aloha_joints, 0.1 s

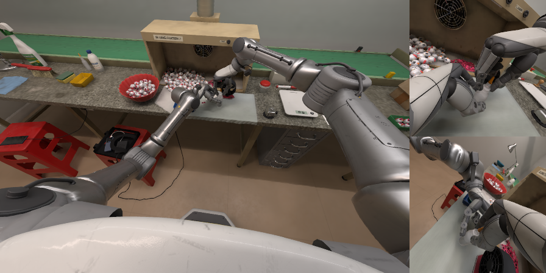R joints 81 27 -68 60 109 -63 -48, 753 8 836, 1 -1 -100, 2 100 0, 6, tips 16 34 134, 17 66 136, 7 47 76, -11 43 68. L joints 33 14 -22 90 40 -48 58, 754 13 799, 8 -85 -52, -100 -9 0, 15, tips 15 -28 134, 17 -70 136, 7 -48 67, -11 -47 60. Torso joints 608. Camera 129 10 1297, 58 8 -81, 13 -99 0
[0.580, 0.249, -0.380, 1.575, 0.699, -0.842, 1.005, 0.14, 0.015, -0.028, 0.134, 0.017, -0.070, 0.136, 0.007, -0.048, 0.067, -0.011, -0.047, 0.060, 1.411, 0.468, -1.186, 1.040, 1.906, -1.101, -0.839, 0.06, 0.016, 0.034, 0.134, 0.017, 0.066, 0.136, 0.007, 0.047, 0.076, -0.011, 0.043, 0.068, 0.608]

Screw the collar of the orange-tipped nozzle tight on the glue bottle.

[0.582, 0.251, -0.379, 1.581, 0.698, -0.849, 1.009, 0.00, 0.014, -0.048, 0.128, 0.020, -0.050, 0.129, 0.007, -0.048, 0.067, -0.011, -0.047, 0.060, 1.423, 0.576, -1.316, 1.288, 1.729, -0.863, -0.352, 0.00, 0.017, 0.048, 0.130, 0.019, 0.051, 0.131, 0.007, 0.047, 0.073, -0.011, 0.043, 0.066, 0.605]
